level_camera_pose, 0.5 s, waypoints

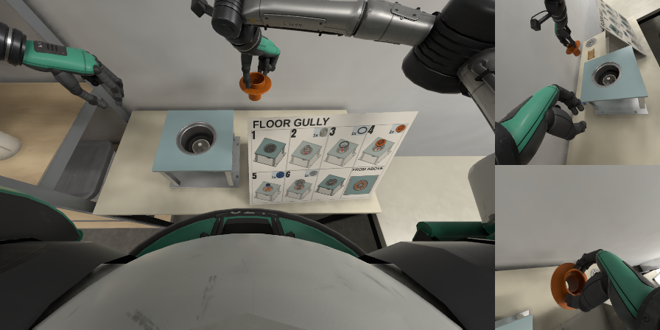R 24 327 442, 0 100 0, 62 0 79, 51, tips 15 13 124, 24 79 126, 6 79 125, -10 42 56, -22 42 51. L -341 299 319, 0 100 0, -87 0 -49, 18, tips 15 -30 125, 24 -63 125, 7 -63 126, -10 -40 66, -22 -39 59. Base. Head 0 62. Camera 572, 0 90 43, 100 0 0
R506582361500600500562500579051t500500500i500500500m500500500r500500500l500500500 L415575330500600500413500451018t500500500i500500500m500500500r500500500l500500500 B500500500 E500500

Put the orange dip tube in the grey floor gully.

R477579345500600500520500598036t500511499i500494499m500494499l501499501 Li500499500 E500499
